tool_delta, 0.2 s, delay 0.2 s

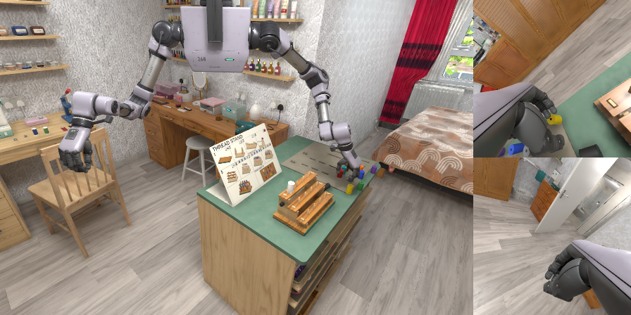R -512 452 710, 0 100 0, -18 0 -98, 3, tips 15 37 125, 21 56 125, 5 55 125, -12 57 122, -30 57 109. L 531 648 986, -11 96 24, -76 -24 61, 39, tips 14 -20 124, 23 -74 126, 5 -74 125, -11 -40 66, -27 -37 59. Base. Camera 1510, 1 49 87, 100 -2 0

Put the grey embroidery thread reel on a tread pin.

R500500500500500500501t499501499i500500500m500501501r500500500l500500500 L454490513503506465499t500500500i500500500m500500500r500500499l500500500 B500500500
